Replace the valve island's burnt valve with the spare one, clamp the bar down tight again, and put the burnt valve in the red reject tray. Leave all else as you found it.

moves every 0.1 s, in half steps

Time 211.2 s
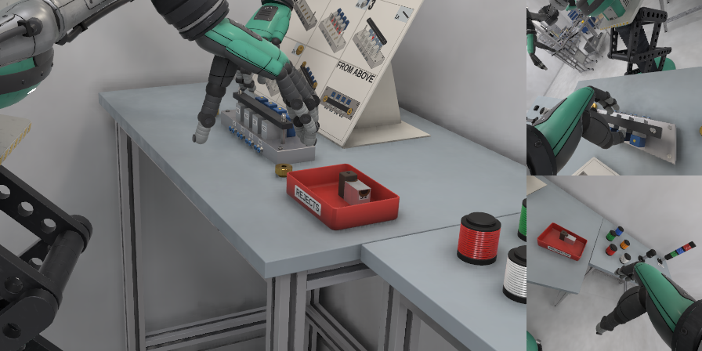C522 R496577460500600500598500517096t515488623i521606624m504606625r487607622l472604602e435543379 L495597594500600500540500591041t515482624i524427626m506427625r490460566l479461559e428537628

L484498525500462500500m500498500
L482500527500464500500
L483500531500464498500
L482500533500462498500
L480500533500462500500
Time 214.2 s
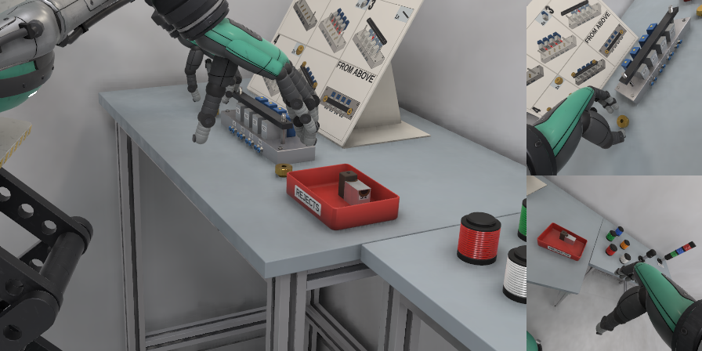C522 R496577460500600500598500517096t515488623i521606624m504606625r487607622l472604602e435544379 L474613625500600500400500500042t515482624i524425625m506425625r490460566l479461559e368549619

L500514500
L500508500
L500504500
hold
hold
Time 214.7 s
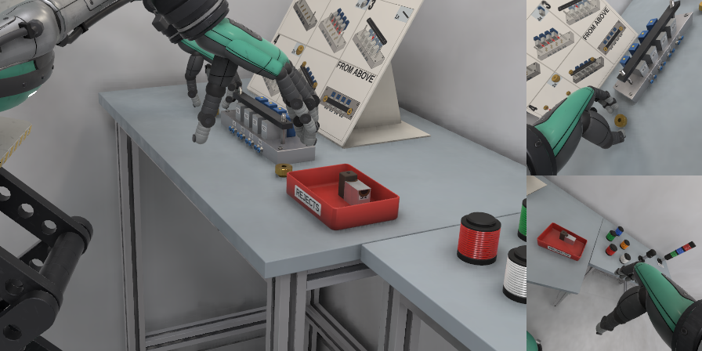C522 R496577460500600500598500517096t515488623i521606624m504606625r487607622l472604602e435544379 L474616625500600500400500500042t515482624i524425625m506425625r490460566l479461559e368549619

L500500500
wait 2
L500506500t500498500i500501500m500501500
L500514498t500493499i500503499m500503499r500500499l500500499
L500516498t500498500i500501500m500501500r500501500l500500501
L500514500t500493499i500504499m500504499r500500499l500500499
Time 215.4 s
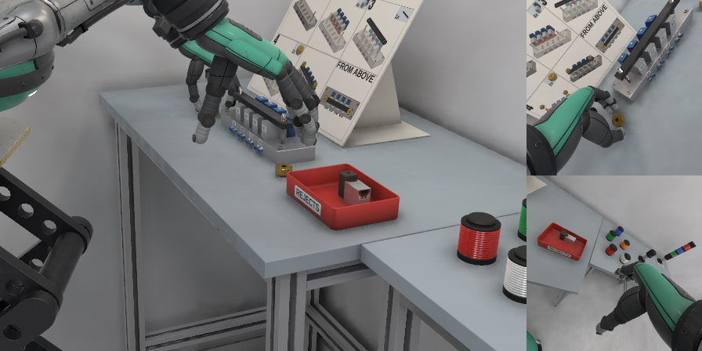C522 R496577460500600500598500517096t515488623i521606624m504606625r487607622l472604602e435544379 L474618625500600500400500500036t515478624i524427625m506427625r490460566l479461559e369549620

L498510500t500502501i500500501m500501501r500500501l500500501
L500506500t500496500i500501500m500502500r500500499l500500499
L500502500t500503501i500499501m500499501r500500501l500500501
hold
Lt500499500i500502500m500502500
Lt500495500i500506500m500505500
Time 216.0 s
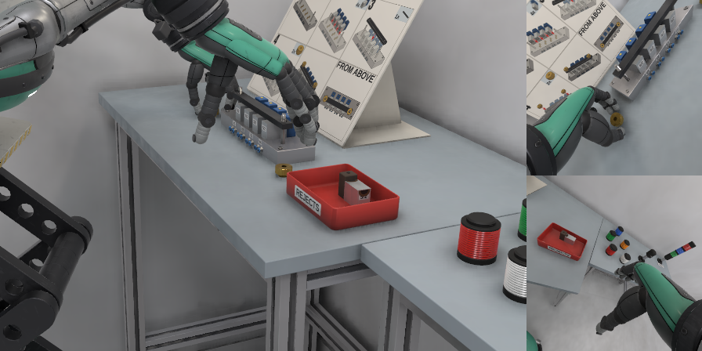C522 R496577460500600500598500517096t515488623i521606624m504606625r487607622l472604602e435544379 L474620625500600500400500500033t515477624i524429625m506429625r490460566l478461560e369549620

hold
Lt500495500i500505500m500505500
Lt500496500i500506500m500505500
Lt500496500i500506500m500505500
Lt500498499i500502499m500501499
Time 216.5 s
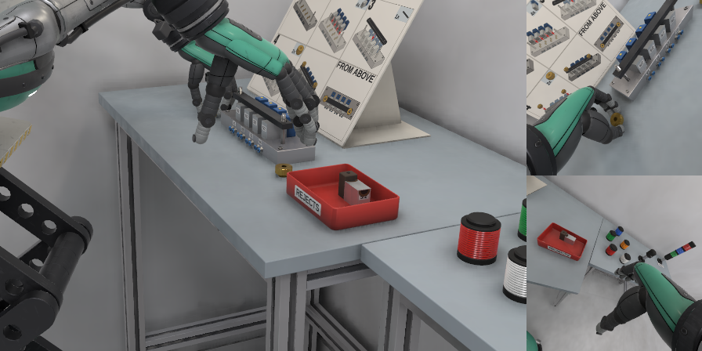C522 R496577460500600500598500517096t515488623i521606624m504606625r487607622l472604602e435544379 L474619625500600500400500500023t515473625i524436626m506435626r490460566l478461560e369549620

Lt501490497i499503498m500503498r500500498l501500498
Lt501483495i499506498m500506497r500500497
Lt501482495i499508498m500507497l501500497
Lm500508497r500500497l501500497
Li498509497r500500497
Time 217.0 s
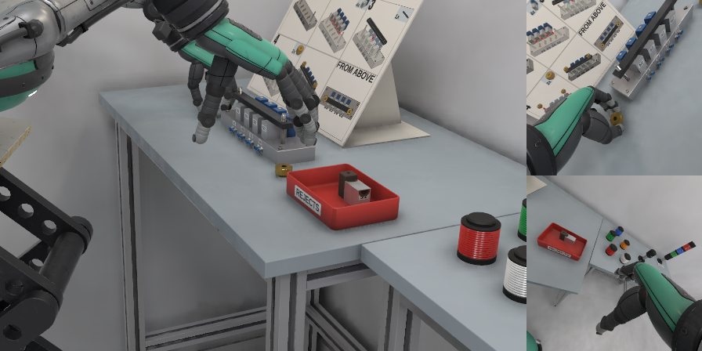C522 R496577460500600500598500517096t515488623i521606624m504606625r487607622l472604602e435544379 L474620625500600500400500500021t515470624i524435625m506434625r490460563l479461556e369549620

Lr500500497l501500498
Lr500500497l500500498
hold
Lt502484495r500499497l500500498
L500496498
L500490498r500499498l500499498
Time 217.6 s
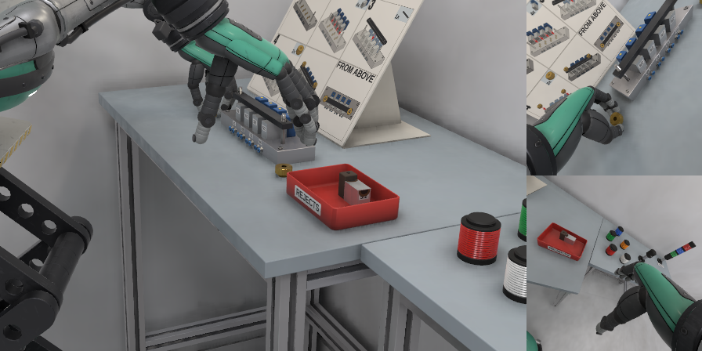C522 R496577460500600500598500517096t515488623i521606624m504606625r487607622l472604602e435544379 L474619625500600500400500500021t515470624i523435625m506435625r490459558l479461553e369549620

L500480500
L500472500500496500500r500499498
L500474500500484500500e487508493
L500482500500470500500l500499499
L500484498500462500500r499499499
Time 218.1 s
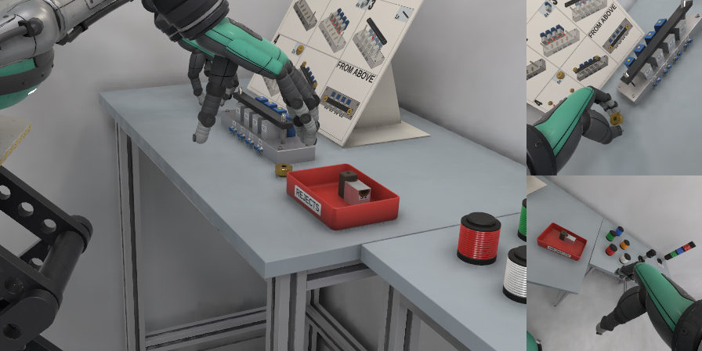C522 R496577460500600500598500517096t515488623i521606624m504606625r487607622l472604602e435543379 L475614625500600500401500488021t515470624i523435625m506435625r490458556l478460552e368550619

L503482497500460500500
L505476495500460500500
L507476495500460500500e507516504
L508474493502462500500e516516503
L508470490502462500500e520510511
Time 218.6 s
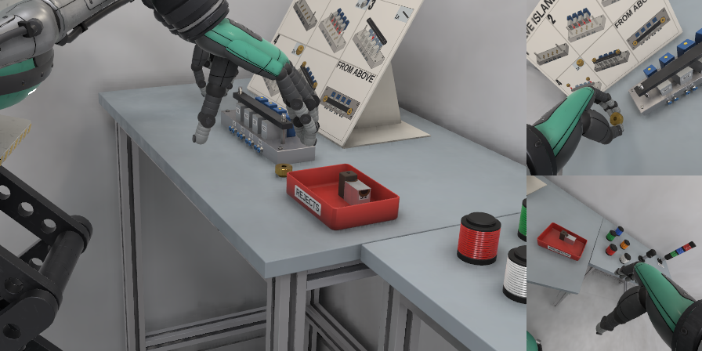C522 R496577460500600500598500517096t515488623i521606624m504606625r487607622l472604602e435543379 L476609624500600500411500454021t515470624i523435625m506435625r490458556l478459551e369553619

L511466486500460500500e529502517
L514466485500460500500e538500521
L519466480500462500500e554498524
L524468475500462500500
L525472471500462502500
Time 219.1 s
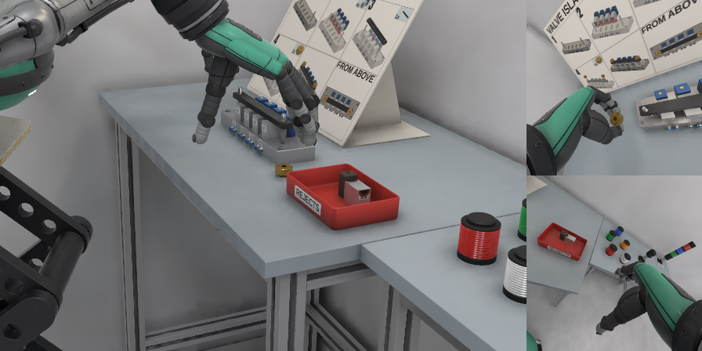C522 R496577460500600500598500517096t515488623i521606624m504606625r487607622l472604602e435544379 L480600619501600500433501426021t515470624i523435625m506435625r490458556l478459551e380552625

L525480471500460502500
L523492472500460500500
L520498474500462500500
L517500477500462502500
L517500479500460502500
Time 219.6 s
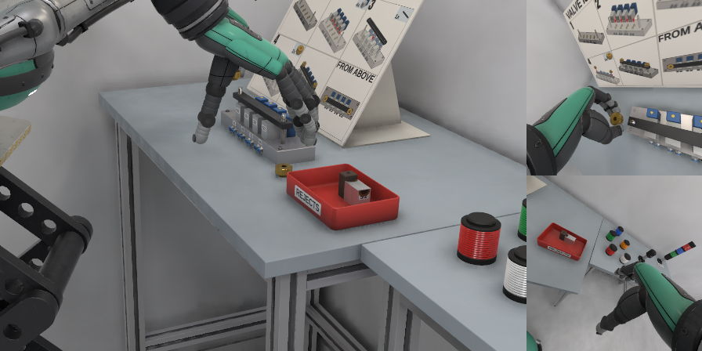C522 R496577460500600500598500517096t515488623i521606624m504606625r487607622l472604602e435544379 L486598613500600500463500407021t515470624i523435625m506435625r490458556l478459551e401546630

L515500481500460500500
L512500484500462500500
L509500486500462500500
L507500489500464500500
L504502493500476500500
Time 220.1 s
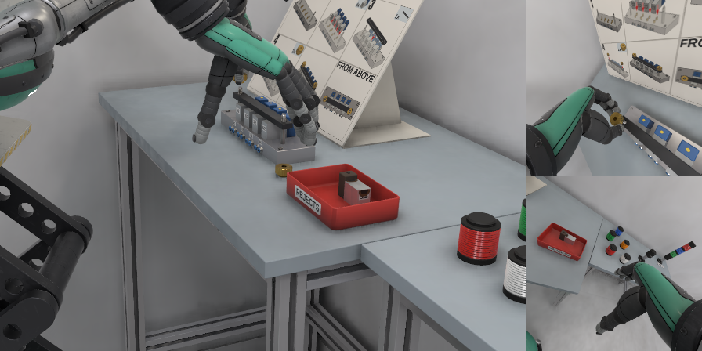C522 R496577460500600500598500517096t515488623i521606624m504606625r487607622l472604602e435544379 L489598609500600500497500400021t515470624i523435625m506435625r490458556l478459551e417540630

L500506498
hold
L500502500
L500500500
hold
L500500500
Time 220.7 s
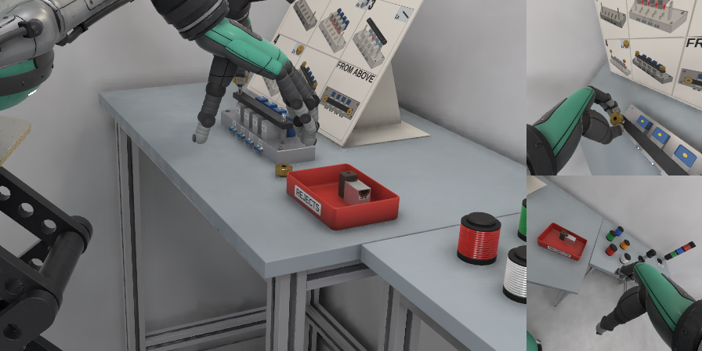C522 R496577460500600500598500517096t515488623i521606624m504606625r487607622l472604602e435544379 L489599608500600500501500400021t515470624i523435625m506435625r490458556l478459551e419540630

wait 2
L500500500
L500502498
L500504498
L500504500
L500506500
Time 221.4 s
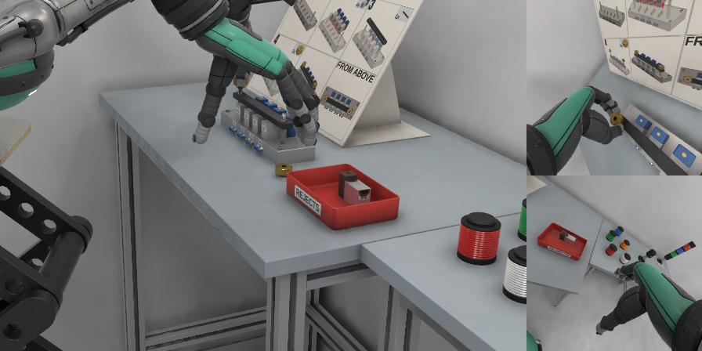C522 R496577460500600500598500517096t515488623i521606624m504606625r487607622l472604602e435544379 L489600608500600500501500400021t515470624i523435625m506435625r490458556l478459551e419540630

L498506500
L498506500
L500506500
L500506498
hold
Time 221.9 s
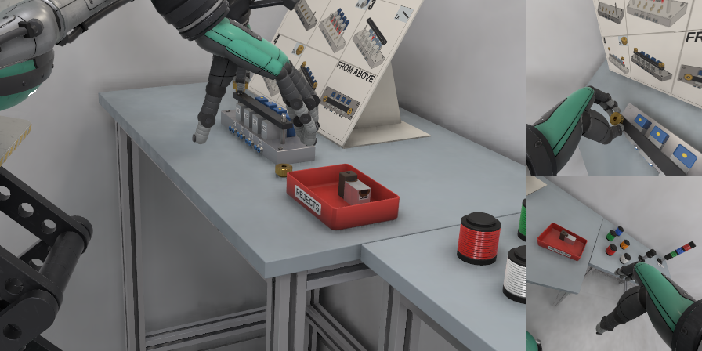C522 R496577460500600500598500517096t515488623i521606624m504606625r487607622l472604602e435544379 L489602608500600500501500400020t515470624i524435625m506434625r490458556l478459551e420540630

L500502498
hold
hold
L500502500500516500500t501483494i499510497m499510496r500499500l500499500
L500502500500532500500t501481494i499511497
L500502500500538500500
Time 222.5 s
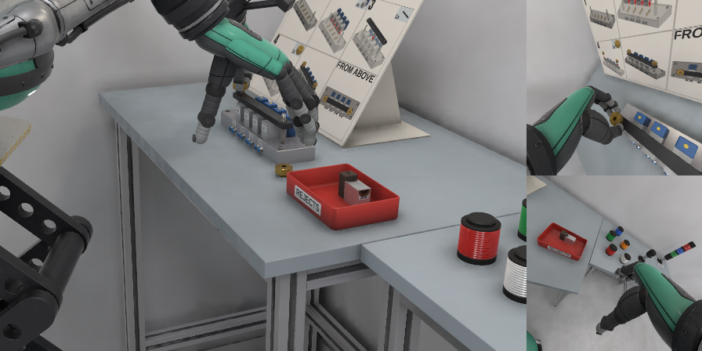C522 R496577460500600500598500517096t515488623i521606624m504606625r487607622l472604602e435544379 L489602608500600500487501401020t515470624i524435625m505435625r490457556l478458551e417541630

L500502500500540500500
L500502500500548500500
L500502500500554500500
L498502500500558500500e429526496
L500502500500560500500
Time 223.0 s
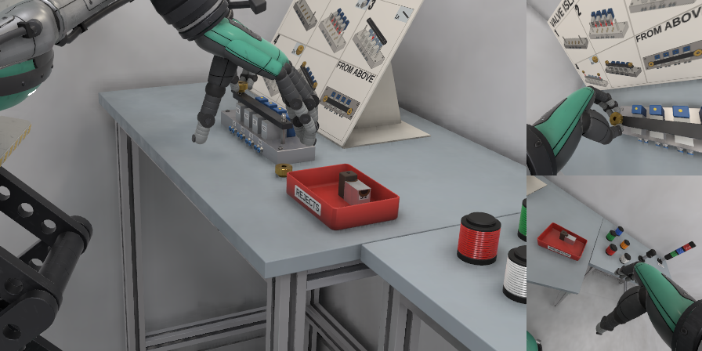C522 R496577460500600500598500517096t515488623i521606624m504606625r487607622l472604602e435544379 L489602608500600501445500417020t515470624i524436625m505435625r490457556l478458551e403545631

L500502500498560500500
L498502500498560500500
L498502502500560500500e436520486
L500502502500560500500
L500502500500558500500
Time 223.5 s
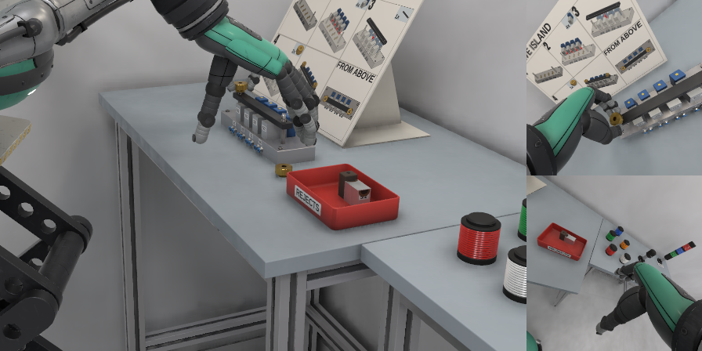C522 R496577460500600500598500517096t515488623i521606624m504606625r487607622l472604602e435543379 L489602608499600500410500457020t515470624i524436625m505435625r490457556l478458551e387550628

L500502500500558500500e463508490
L500502502498560500500
L500502502498560500500
L500502500500558498500
L500502500500558498500e498500500
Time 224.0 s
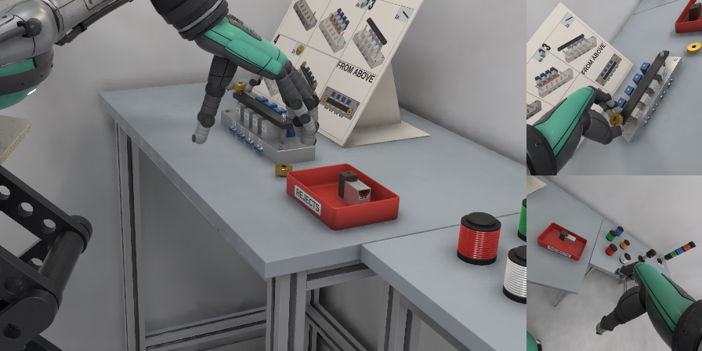C522 R496577460500600500598500517096t515488623i521606624m504606625r487607622l472604602e435543379 L489602608500600501400500508020t515470624i524436625m505435625r490457556l478458551e382550626

L500502502498560500500
L500502502498560502500
L500504502500558500500e523500507
L500504500500558500500
L500502500500560500500
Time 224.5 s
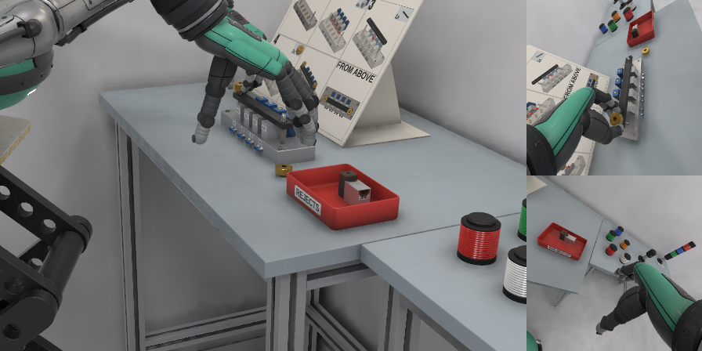C522 R496577460500600500598500517096t515488623i521606624m504606625r487607622l472604602e435543379 L488602609501600500418500558020t515470624i524436625m505436624r490457556l478458551e386550627

L500502500500560502500
L500504500500558502500e545494510
L500504500500558502500
L500502500500560500500
L502504500500560500500
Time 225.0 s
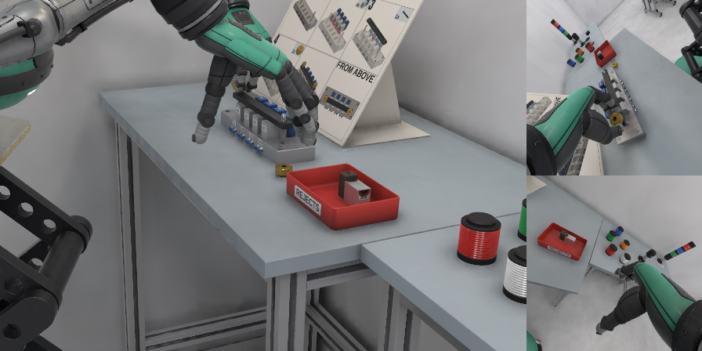C522 R496577460500600500598500517096t515488623i521606624m504606625r487607622l472604602e435544379 L489602609501600500459500591020t515471624i524436625m505436624r490457556l478458551e398547630

L502504500500560502500t501479493m501508497
L500502500502560502500
L500504500502560502500
L500504500500558502500
L500504500500558502500
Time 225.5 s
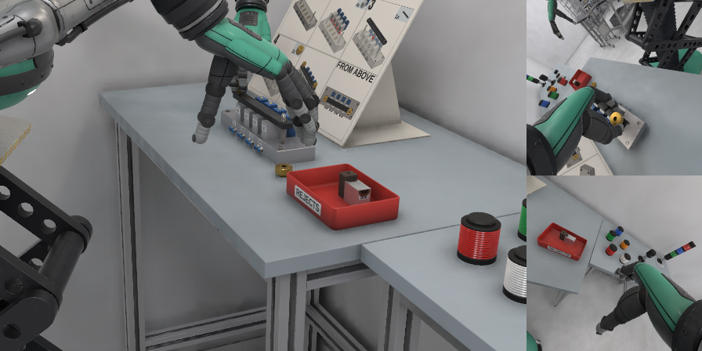C522 R496577460500600500598500517096t515488623i521606624m504606625r487607622l472604602e435544379 L489602609501600499511501599020t516470624i524436625m506435625r490457556l478458551e412542631

L500504500502560500500
L500504500502560500500e555480492
L500504500502560502500
L500504500502560502500
L500504500502558502500
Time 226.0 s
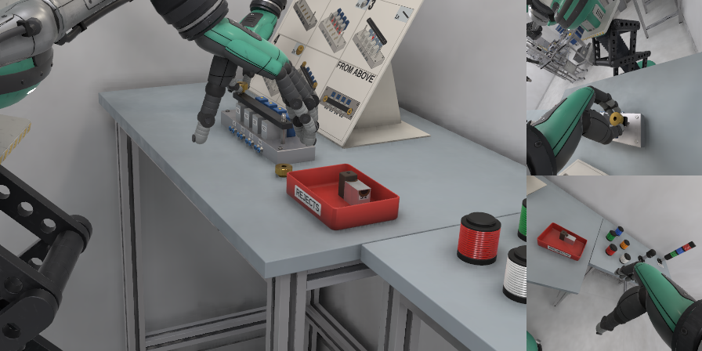C522 R496577460500600500598500517096t515488623i521606624m504606625r487607622l472604602e435543379 L489602609501600499560500580020t516471624i524436625m506435625r490457556l478458551e426537628

L500504500502558500500
L500504500502560500500e540486486
L500504498502560500500
L500504498502560502500
L500504500502560502500
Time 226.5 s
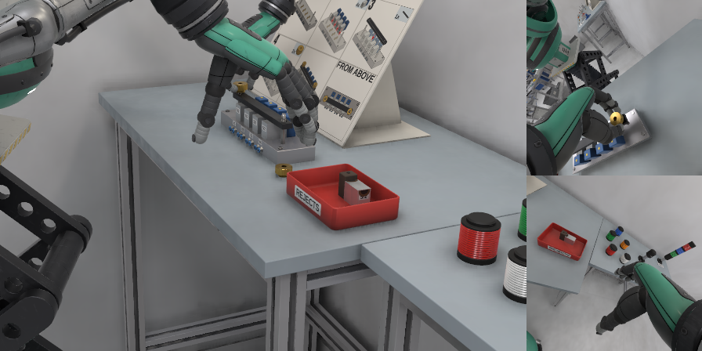C522 R496577460500600500598500517096t515488623i521606624m504606625r487607622l472604602e435543379 L489602609500600499592500538020t516470624i524436625m506435624r490457556l478458551e434535625

L500504500502556500500
L500504498502536500500
hold
L500504500
hold
Lt500485495i498508497m500506498
Lt500495499i499503500m500502500
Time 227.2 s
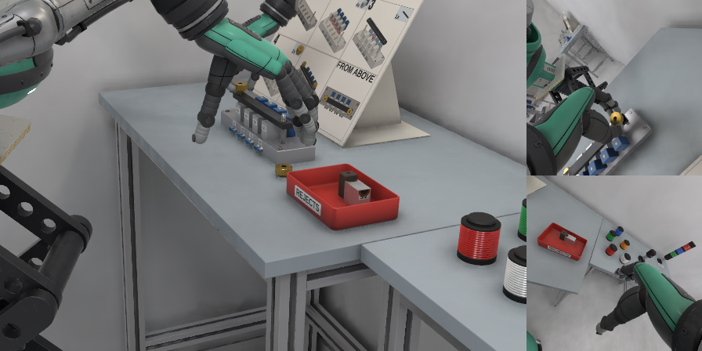C522 R496577460500600500598500517096t515488623i521606624m504606625r487607622l472604602e435543379 L489602609500600499598500518021t516471624i524435625m507435625r490457556l478458551e437534624

Lt500501500i500499500m500499500
Lt500501500i500499500m500499500
Lt500502500i500498500m500498500
Lt500502500i500498500m500498500
Lt500505500i500495500m500495500r500501501l500501501
Lt499505500r500500503l500500503
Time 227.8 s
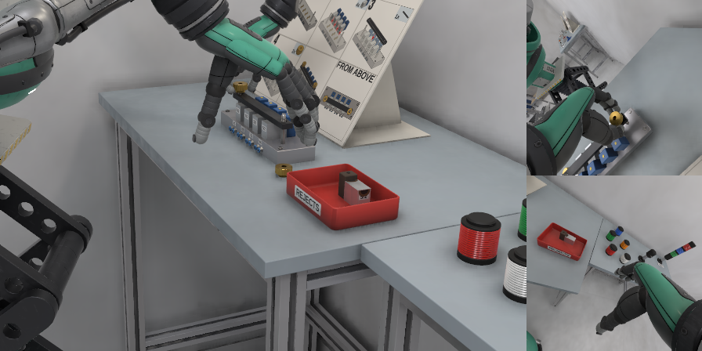C522 R496577460500600500598500517096t515488623i521606624m504606625r487607622l472604602e435543379 L489603609500600500598500518028t516474624i524432625m507432625r490457556l478458551e437534624

Lr500501504l501501504
Lr500503504l501502506
L500498500500494500500r500502506l501502503
L500498500500462500500i499500500e491498504
L498500502500428500500l500500502
